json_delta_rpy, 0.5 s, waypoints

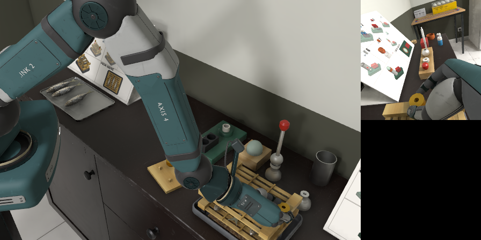R 650 -138 963, 72 39 -58, 39 -91 -13, 12, tips 14 29 124, 15 66 125, 6 46 62. Base. Camera 343 -625 1597, 12 79 -60, 99 -15 1

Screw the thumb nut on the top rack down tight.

{"arm": {"position": {"x": -0.9, "y": 1.0, "z": -0.5}, "rotation": {"roll": 0.0, "pitch": 0.1, "yaw": 0.0}, "grip": 0.24, "thumb": {"thumb_x": 0.2, "thumb_y": -9.4, "thumb_z": 0.0}, "index": {"index_x": 0.3, "index_y": 8.5, "index_z": 0.3}, "middle": {"middle_x": 0.0, "middle_y": -1.0, "middle_z": 5.0}}, "base": {"forward": -0.1, "left": 0.0, "turn_left": 0.0}}
